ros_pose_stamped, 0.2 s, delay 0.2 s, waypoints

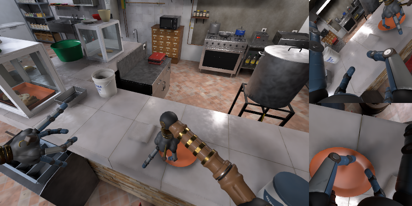R 446 -600 31, 0 -1 -100, 99 17 0, 47, tips 0 -33 179, 146 0 157, -1 33 179, -146 0 157. L 581 -170 268, 41 -80 -44, -86 -50 11, 60, tips 0 40 179, 144 0 159, 0 -39 179, -146 0 158. Camera 88 -375 771, 70 -30 -65, -40 -92 -1
right_pose: {position: {x: 0.4456, y: -0.5996, z: 0.0312}, orientation: {x: 0.643, y: 0.766, z: -0.003, w: 0.001}}
right_gripper: {position: 0.0465}
right_thumb: {thumb_x: 0.0000, thumb_y: -0.0328, thumb_z: 0.1788}
right_index: {index_x: 0.1460, index_y: 0.0000, index_z: 0.1574}
right_middle: {middle_x: -0.0007, middle_y: 0.0333, middle_z: 0.1789}
right_ring: {ring_x: -0.1460, ring_y: 0.0000, ring_z: 0.1573}
left_pose: {position: {x: 0.5814, y: -0.1696, z: 0.2683}, orientation: {x: 0.748, y: -0.399, z: 0.435, w: 0.304}}
left_gripper: {position: 0.0600}
left_thumb: {thumb_x: 0.0000, thumb_y: 0.0402, thumb_z: 0.1793}
left_index: {index_x: 0.1444, index_y: 0.0000, index_z: 0.1591}
left_middle: {middle_x: 0.0000, middle_y: -0.0395, middle_z: 0.1788}
left_ring: {ring_x: -0.1458, ring_y: 0.0000, ring_z: 0.1578}

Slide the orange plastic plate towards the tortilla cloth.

right_pose: {position: {x: 0.4392, y: -0.5613, z: 0.0311}, orientation: {x: 0.623, y: 0.782, z: 0.001, w: 0.002}}
right_gripper: {position: 0.0485}
right_thumb: {thumb_x: 0.0000, thumb_y: -0.0348, thumb_z: 0.1798}
right_index: {index_x: 0.1460, index_y: -0.0005, index_z: 0.1574}
right_middle: {middle_x: 0.0000, middle_y: 0.0342, middle_z: 0.1790}
right_ring: {ring_x: -0.1460, ring_y: 0.0000, ring_z: 0.1569}
left_pose: {position: {x: 0.5829, y: -0.1811, z: 0.2711}, orientation: {x: 0.710, y: -0.421, z: 0.464, w: 0.322}}
left_gripper: {position: 0.0598}
left_index: {index_x: 0.1477, index_y: 0.0000, index_z: 0.1560}
left_middle: {middle_x: 0.0000, middle_y: -0.0395, middle_z: 0.1794}
left_ring: {ring_x: -0.1461, ring_y: 0.0000, ring_z: 0.1581}
